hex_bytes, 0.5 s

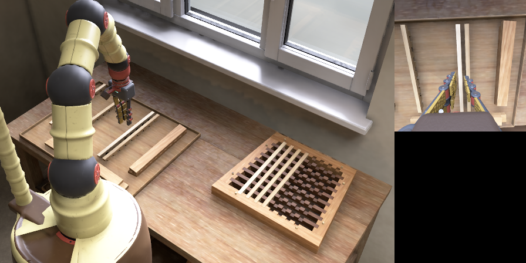R -277 1291 1456, 1 100 -1, 80 -1 -61, 20. Base. Camera 1388, 0 68 73, 100 0 0

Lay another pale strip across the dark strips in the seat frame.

7F47DC9CB800800800D87800800800
